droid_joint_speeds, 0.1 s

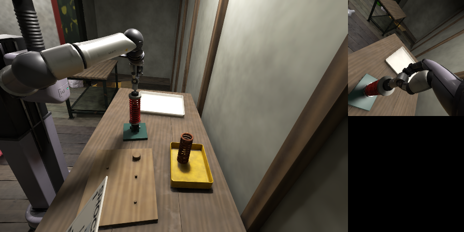R joints 120 44 83 92 -45 -73 -39, 463 -39 290, 0 0 -100, 5 100 0, 10, tips 13 29 103, 20 51 105, 6 52 105, -8 36 47. Torso joints 753. Base. Camera 572 -757 539, 10 86 -50, 99 -5 12

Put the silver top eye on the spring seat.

[-0.05, 0.03, -0.05, 0.09, -0.04, 0.10, -0.01, 1.00, 0.000, 0.000, 0.000, 0.000, 0.000, 0.000, 0.000, 0.000, 0.000, 0.000, 0.000, 0.000, 0.000, 0.000, 0.000, 0.00]
